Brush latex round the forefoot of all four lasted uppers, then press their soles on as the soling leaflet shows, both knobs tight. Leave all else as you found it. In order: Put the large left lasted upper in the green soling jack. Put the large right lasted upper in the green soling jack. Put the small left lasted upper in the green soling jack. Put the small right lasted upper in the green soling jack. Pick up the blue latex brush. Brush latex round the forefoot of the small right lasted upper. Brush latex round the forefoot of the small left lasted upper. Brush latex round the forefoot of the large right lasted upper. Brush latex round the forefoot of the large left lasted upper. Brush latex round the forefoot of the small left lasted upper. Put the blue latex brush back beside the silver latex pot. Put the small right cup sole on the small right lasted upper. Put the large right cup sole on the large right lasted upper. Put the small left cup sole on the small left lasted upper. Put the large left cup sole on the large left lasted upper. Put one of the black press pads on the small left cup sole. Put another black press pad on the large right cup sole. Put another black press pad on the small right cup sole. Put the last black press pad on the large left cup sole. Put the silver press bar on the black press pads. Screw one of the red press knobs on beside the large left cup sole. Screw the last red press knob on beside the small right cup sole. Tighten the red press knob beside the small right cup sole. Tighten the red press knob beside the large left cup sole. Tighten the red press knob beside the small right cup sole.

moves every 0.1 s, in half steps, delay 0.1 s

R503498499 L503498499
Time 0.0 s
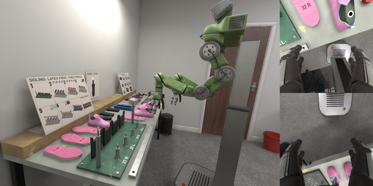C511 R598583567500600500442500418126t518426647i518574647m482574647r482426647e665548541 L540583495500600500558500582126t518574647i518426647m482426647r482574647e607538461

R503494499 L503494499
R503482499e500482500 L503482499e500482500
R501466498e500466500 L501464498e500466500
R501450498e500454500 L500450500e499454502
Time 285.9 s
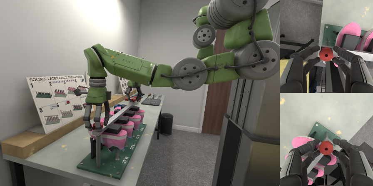C511 R493559477500600500593500537034t518475646i518525646m482525646r482474647e562520451 L464559364500600500512500599034t518525647i518475646m482475646r482525646e540506350

R503498499
hold
hold
R503498499
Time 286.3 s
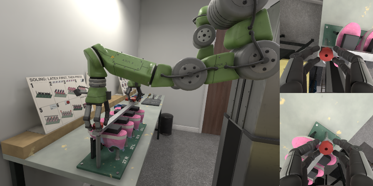C511 R493559477500600500593500537034t518475646i518525646m482525646r482474647e562520451 L464559364500600500512500599034t518525647i518475646m482475646r482525646e539506350

hold
Rt500502500i500498500m500498500r500504499 Lt500497500i500502500m500503500r500498500
R501498498500504500500t500504500i500496500m500496500r500506499 L501500498499504502500t500494500i500504500m500505500r500495500
R501498498500506500500i500496500 L501500498499506502500i500504500
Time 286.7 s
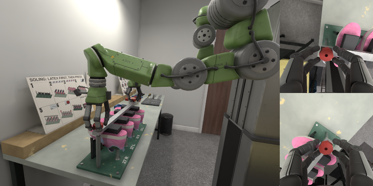C511 R493559477500600500593500536031t518477646i518523646m482523646r482477646e562520451 L464559364500600500513500599030t518522647i518476646m482477646r482523646e540506350

R501498498500506500500t500504500i500496500m500496500r500504500 Lt500494500i500504500m500505500r500495500
Rt500504500i500496500m500496500r500504500 Lt500497500i500504500m500505500r500495500
Rt500504500i500496500m500496500r500504500 Lt500500499i500504500m500505500r500495500
Rt500504500i500496500m500496500r500504500 Li500504500m500502500r500495500
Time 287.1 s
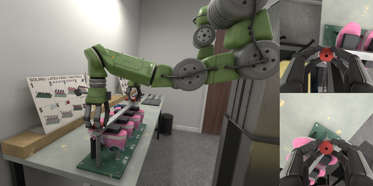C511 R493559477500600500594500533022t518481646i518519646m482519646r482482646e562520451 L464559364500600500514500599022t518519647i518481646m482482647r482518647e540506350

Rt500501500i500501500m500496500r500499500 Li500504501m500499500r500501500
R502498501500506500500t500504499i500494498m500494498r500506498 L503500499502508501500t500494498i500506498m500507497r500493497
R502500501500544500500t500512495i500481492m500482492r500518492 L503500499500544500500t500485495i500517493m500520492r500480492
R503500499500584500500t500520491i500471486m500472486r500529486 L502500501500584500500t500482494i500522490m500524490r500475489e496518500
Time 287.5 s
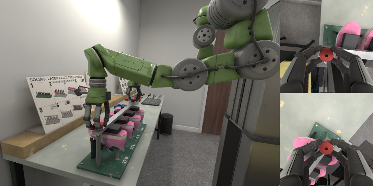C511 R493559477500600500597500522017t519483646i518516646m482517646r482484646e562519451 L464559364499600500526500597018t518517646i518483646m482485646r482517646e540507350

R503498499502608501500i500474487 L502498501500608500500t500485494i500521490m500521491
R503498499502616501500t500520490i500473486m500471485r500528485 L503498499500616500500t500484493i500524488m500523489r500475488
R503496499500620500500 L501498498500620500500t499483492i500527486m500526487r500472486
R502496501500620500500r500528486 L503498499500620500500t499481491i500530484m500529485r500469484
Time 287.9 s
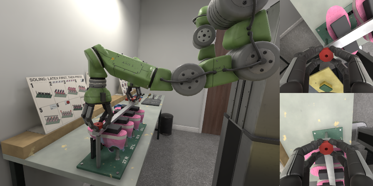C511 R493559476500600500584500446014t520485645i518515645m482515645r482486645e563515451 L464559364500600500587500549015t519515645i518484646m482486645r482516646e539511350

R502496501500620500500t499519491i500473486 L503498499500618500500
R503496499502618501500 L503498499500618500500m500528485
R503496499501618503500 L503498499500618500500
R503496499499618502500 L503498499500620500500
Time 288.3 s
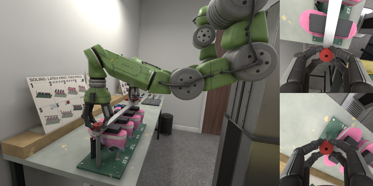C511 R493559476500600501515501401013t520485645i518515645m482515645r482486645e564511450 L464559364500600500595500468014t519515645i518484646m482486645r482515646e538514350

R502496501499618502500 L503498499499618502500
R503496499500618500500 L503498499499618502500
R503496499500620500500 L503498499500618500500
R503496499500620500500 L503498499498620499500
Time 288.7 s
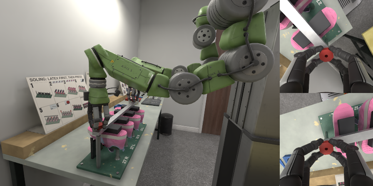C511 R493559477500600500436500423013t520485645i518515645m482515645r482486645e565506450 L464559364499600500539501408014t519514645i518484646m482486645r482515646e538517350

R503496499500620500500 L503498499498620499500
R503496499500618500500 L503498499500618500500
R503496499501620503500 L503498499500618500500
R503496499501618503500 L503498499499618502500
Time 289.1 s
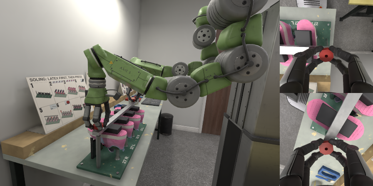C511 R493559477500600500400500497013t520485645i518515645m482515645r482486645e565502450 L464559364500600500457500410014t519514645i518484646m482486645r482515646e537520350

R503496499500618500500e495528502 L503498499499618502500e503488499
R503496499500618500500 L503498499500618500500
R503496499500618500500e495522502 L504498497500618500500e503488499
R503496499500620500500e497510501 L504498497500618500500e500494500
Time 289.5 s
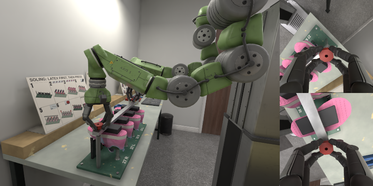C511 R493559477500600500431500572013t520485645i518515645m482515645r482486645e565505450 L464559364500600500404500472014t519514645i518484646m482486645r482515646e537519350

R501496498502620501500 L504498497499618502500
R503496499502620501500e500498500 L501498498499618502500e497502501
R503496499501620503500 L501498498499620502500
R502496501499610502500 L501498498500612500500
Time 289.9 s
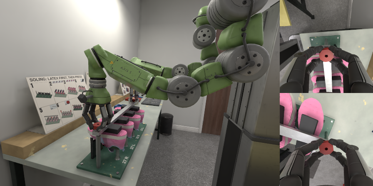C511 R493559477500600500509500600013t520485645i518515645m482515645r482486645e565505450 L464560364500600500415500553014t519514645i518484646m482486645r482515646e537519350

R501496498500572500500 L501498498500572500500
Rt498519491i501473487m501472486r501527486
Ri501473487m501472486r501527486 L501498498499504502500t499483492i501530484m501528486r501470484
Ri501473487m501472486r501527486
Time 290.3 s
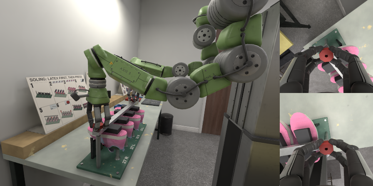C511 R493559477500600500539500592014t519485645i518515645m482515645r482486645e565503450 L464560364500600500436500577014t519514645i518484646m482486645r482515646e537520350

Ri501473486m501472485r501527486 L501498498500500500500
Ri501473486m501472485r501527486
Ri501473486m501472485r501527486
Ri501473486m501472485r501527486 Li501530483m501528485r501470483
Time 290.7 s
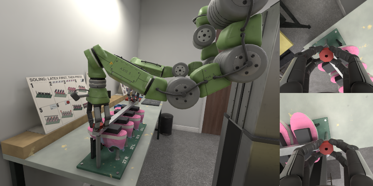C511 R493559477500600500539500592014t519485645i518515645m482515645r482486645e565503450 L464560364500600500436500577014t519514645i518484646m482486645r482515646e536520351

Ri501473486m501472485r501527486 Li501530483m501528485r501470483
Ri501473486m501472485r501527486 Li501530483m501528485r501470483
R501494498i502473486m501472485r501527486 Li501530484m501528486r501470484
Ri502473486m502472485r502527486 Li501529484m501528486r501470484
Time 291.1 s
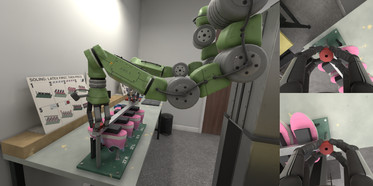C511 R493559476500600500539500592014t519485645i518515645m482515645r482486645e565503450 L464560364500600500436500577014t519514645i518484645m482486645r482515646e537520351

Ri502473486m502472485r502527486 Li501530484m501528486r501470484
Ri502473486m502472485r502527486 Li501530484m501528486r501470484
Ri502473486m502472485r502527486 Li501530484m501528486r501470484
Rt499510496i501486494m501485494r501515494 L501496498500496500500t499491496i501516493m501515494r501484493
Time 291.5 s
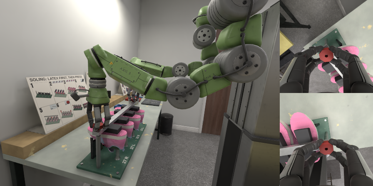C511 R493559476500600500539500592014t519485645i518515645m482515645r482486645e565503450 L464560364500600500436500577014t519514645i518484645m482486645r482515646e537520351

R501494498500496500500t500499500i500499500m500499500r500501500 L501496498500494500500t500499500i500501500m500501500r500499500
Ri500501500m500501500r500499500 L501496498500494500500t500501500i500499500m500499500r500501500
Rt500499500i500501500m500501500r500499500e497524501 Lt500501500i500499500m500499500r500501500
R501496498500476500500t500499499i500501499m500501499r500499499 L501498498499476502500t500501499i500499499m500499499r500501499
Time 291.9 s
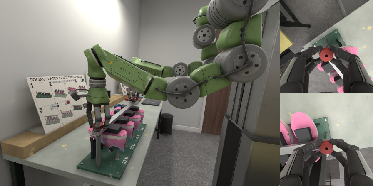C511 R493559476500600500537500593019t519483646i518518646m482518646r482483646e565504450 L464559364500600500434500575019t519517646i518482646m482484646r482518646e536520351

R503498499500438500500t500498499i500501499m500502499r500498499 L501498498501436503500t500502499i500498499m500498499r500502499
R503498499500406500500t500493500i500506500m500506500r500493500 L503498499502404501500t500507500i500493500m500493500r500507500
R503500499500392500500t499493501i500508500m500507500r500492500 L503498499500392500500i500493501m500492500r500508501
R500500500500388500500i500507501m500508501r500494501 L503500499500388500500t499505501i500495501r500508501
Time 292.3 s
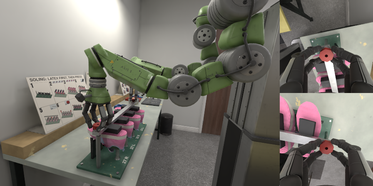C511 R493558476500600500481500598029t519477645i518523646m482523646r482477646e564507450 L464559364499600500404499527030t519523645i518477646m482478646r482523646e537517350

R503500499500386500500i500503501m500503501 L503500499500388500500m500497501r500503501
R503500499500386500500t500499501i500500501r500500501 L503500499502388501500
R504500500501388498500m500499500 L503498499502386501500r500499500
R503498499500388500500 L503498499502386501500m500501500
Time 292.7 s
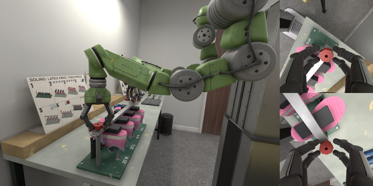C511 R492559476500600500416500554034t518475647i518525647m482526647r482475647e564510450 L464559364499600500414499449033t518525646i518475646m482474647r482526647e539513350

R503498499500388500500 L502498501501388498500
R503500499500388500500 L500498500501388498500
R503500499501388498500 L500498500500388500500
R500498500501388498500 L503500499500388500500
